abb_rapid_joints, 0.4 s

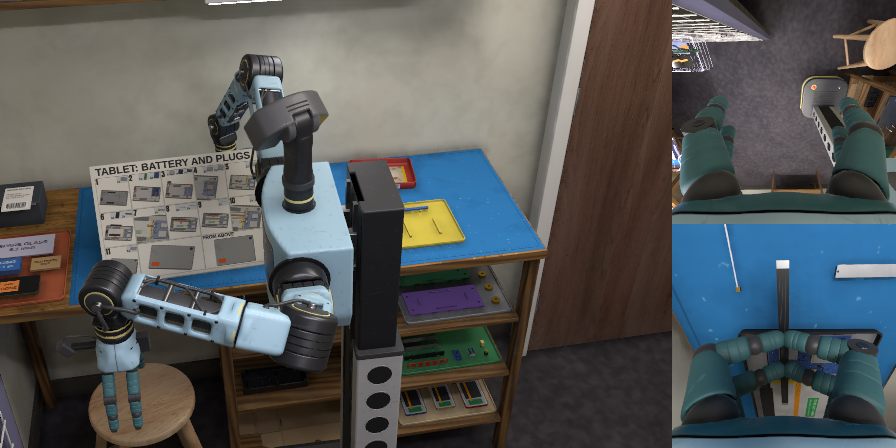R joints -2 126 -70 93 -24 37 30, 182 -652 870, 0 0 -100, -2 100 0, 0, tips 19 -6 108, 19 6 108, -19 7 108, -19 -6 109. L joints -1 120 20 96 123 -103 106, 387 409 1189, 0 0 -100, 0 -100 0, 112, tips 19 66 131, 19 -66 131, -19 -66 131, -19 66 131. Torso joints 690. Base. Camera 207 1409 2227, -13 -80 -59, -99 16 1
T_ROB_R: MoveAbsJ [-1.6,126.2,-70.1,93.0,-24.2,37.1,30.4], vmax, fine, tool0;
T_ROB_R: g_MoveTo 0.0;
T_ROB_R: Set_thumb [18.6,-6.4,108.4];
T_ROB_R: Set_index [18.6,6.4,108.3];
T_ROB_R: Set_middle [-18.6,6.6,108.4];
T_ROB_R: Set_ring [-18.6,-6.1,108.5];
T_ROB_L: MoveAbsJ [-0.9,120.5,20.4,96.1,123.4,-103.3,106.0], vmax, fine, tool0;
T_ROB_L: g_MoveTo 111.7;
T_ROB_L: Set_thumb [18.6,66.1,131.1];
T_ROB_L: Set_index [18.6,-66.1,131.0];
T_ROB_L: Set_middle [-18.6,-66.1,131.0];
T_ROB_L: Set_ring [-18.6,66.1,131.0];
Set_torso [689.7];
Set_base [0.0,0.0,0.0];

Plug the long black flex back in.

T_ROB_R: MoveAbsJ [-7.1,125.0,-61.9,90.7,-25.9,38.6,35.8], vmax, fine, tool0;
T_ROB_R: Set_thumb [18.6,-4.0,107.0];
T_ROB_R: Set_index [18.6,2.3,106.0];
T_ROB_R: Set_middle [-18.6,2.3,104.9];
T_ROB_R: Set_ring [-18.6,-2.0,105.9];
T_ROB_L: MoveAbsJ [-0.8,120.4,20.4,96.2,123.4,-103.4,106.0], vmax, fine, tool0;
Set_base [0.1,-0.2,0.0];
